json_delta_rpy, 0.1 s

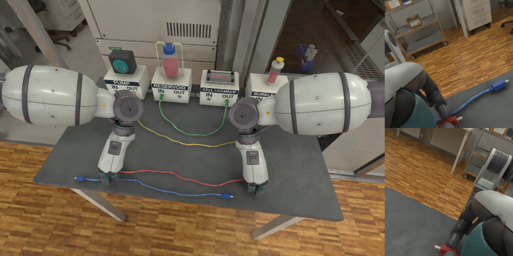R 426 -170 13, 1 -21 -98, -100 -4 0, 0, tips 25 43 133, 27 70 136, 9 55 85. L 405 307 15, -1 20 -98, 100 3 0, 0, tips 24 -44 133, 27 -70 136, 9 -55 84. Base. Head 7 53. Camera 165 9 628, 60 7 -80, 12 -99 0

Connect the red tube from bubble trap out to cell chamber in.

{"right": {"position": {"x": 0.0, "y": 0.7, "z": 2.4}, "middle": {"middle_x": 0.0, "middle_y": 0.0, "middle_z": -1.5}}, "left": {"position": {"x": 0.2, "y": -0.8, "z": 2.0}, "index": {"index_x": 0.4, "index_y": 1.0, "index_z": -0.4}, "middle": {"middle_x": 0.0, "middle_y": 0.0, "middle_z": -1.1}}}
